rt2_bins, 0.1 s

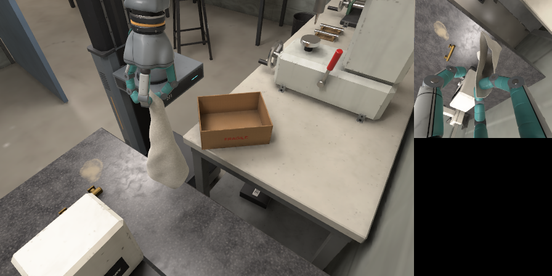R 504 -386 414, 2 -21 -98, 100 7 0, 22, tips 0 -43 147, 6 -2 131, -7 -4 131. Camera 866 -655 771, -43 53 -73, 80 60 -3

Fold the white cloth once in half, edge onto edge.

0 128 128 128 128 128 128 214 128 128 128 128 128 128 128 128 128
